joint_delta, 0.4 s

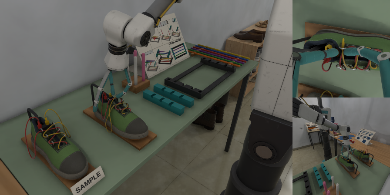R joints 94 26 -120 113 67 -67 -60, 551 -49 934, 22 -6 -97, -87 44 -22, 76, tips 0 -13 199, 11 6 200, -93 53 196. Torso joints 476. Camera -10 487 1419, 51 -67 -54, -80 -61 1

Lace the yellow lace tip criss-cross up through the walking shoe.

R505544515518509528483499t500500500i498499499m501500500
